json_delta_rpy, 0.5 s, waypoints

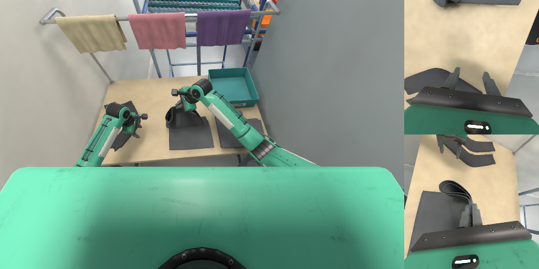R 589 128 221, 22 60 -77, 85 27 46, 5. L 503 374 96, 8 1 -100, -100 0 -8, 56. Base. Head 0 62. Camera 119 2 786, 47 0 -88, 0 -100 0

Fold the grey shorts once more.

{"right": {"position": {"x": 1.9, "y": 0.2, "z": -1.0}, "rotation": {"roll": 0.0, "pitch": 0.1, "yaw": 0.0}, "grip": 0.00}, "left": {"position": {"x": 1.7, "y": 0.2, "z": -1.1}}, "base": {"forward": 74.5, "left": 6.6, "turn_left": 0.0}, "head": {"pan": -0.1, "tilt": 0.0}}
